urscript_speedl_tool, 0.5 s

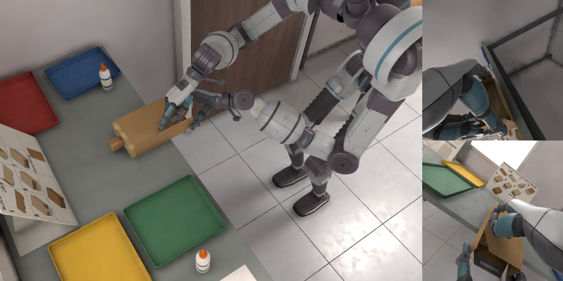R -94 1185 965, -17 97 -15, -76 -23 -61, 0, tips 45 96 117, 40 136 149, 7 50 80. L -78 1229 1022, -80 14 -58, 59 0 -81, 119, tips 22 23 147, 30 -129 153, 6 -130 154. Base. Camera 2030, 3 81 59, 100 -3 0

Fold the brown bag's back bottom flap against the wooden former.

speedl(in_tool([-0.083, -0.102, -0.095, 0.17, 0.03, -0.14]), a=5) # right
rq_move(255) # right
set_thumb([0.000, 0.000, 0.000]) # right
set_index([0.002, 0.011, -0.003]) # right
set_middle([0.000, 0.000, 0.000]) # right
speedl(in_tool([-0.002, 0.001, 0.011, 0.00, 0.00, 0.00]), a=5) # left
rq_move(42) # left
set_thumb([0.000, -0.033, 0.013]) # left
set_index([0.000, 0.029, 0.001]) # left
set_middle([-0.001, 0.022, 0.002]) # left
set_base([0.000, 0.000, 0.000])
